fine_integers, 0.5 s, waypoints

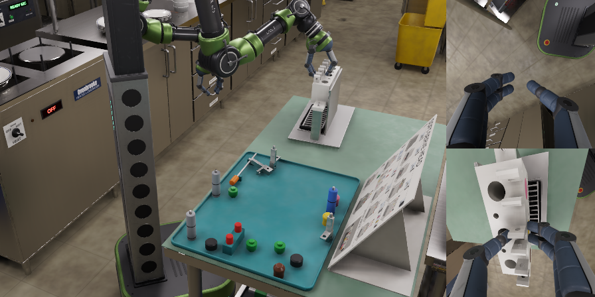R 548 -142 1094, 12 -13 -98, -76 62 -18, 18, tips 0 -18 145, 12 17 147, -12 17 146. L 250 227 910, 19 1 -98, -98 -4 -19, 20, tips 0 19 145, 12 -18 147, -12 -18 147. Base. Camera -266 -1610 1772, 25 82 -51, 96 -29 0
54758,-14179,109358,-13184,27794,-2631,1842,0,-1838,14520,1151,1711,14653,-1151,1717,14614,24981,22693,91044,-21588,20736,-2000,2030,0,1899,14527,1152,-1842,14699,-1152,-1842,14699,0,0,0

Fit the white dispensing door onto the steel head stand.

54763,-14141,109296,-13189,27802,-2629,2822,0,-2355,14583,1152,2252,14688,-1151,2262,14643,24958,22705,91056,-21586,20734,-2001,2082,0,1922,14535,1151,-1832,14704,-1152,-1832,14704,-6,-9,1
